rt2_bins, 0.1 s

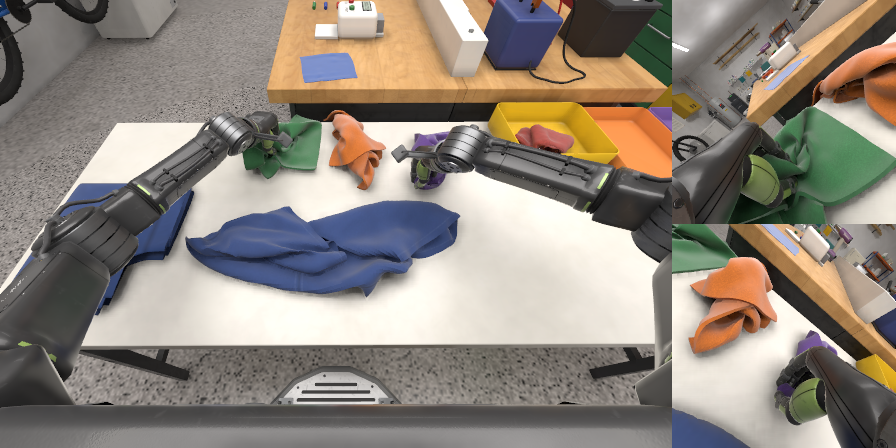R 587 -205 14, 0 0 -100, 100 0 0, 8, tips 16 39 121, 21 60 124, 4 65 123, -12 61 122, -28 63 109. L 711 163 33, 31 -5 -95, -93 17 -32, 14, tips 16 -26 124, 20 -47 124, 4 -64 126, -13 -66 122, -28 -52 110. Base. Head 0 55. Camera 93 -1 540, 57 0 -82, 0 -100 0

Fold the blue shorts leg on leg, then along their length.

0 128 128 127 128 128 128 241 128 129 128 128 128 128 128 128 128 128 127 128 128 128 128 128 128 128 128 128 128 254 128 128 128 128 128 128 128 128 128 128 128 128 128 128 128 128 128 128 128 128
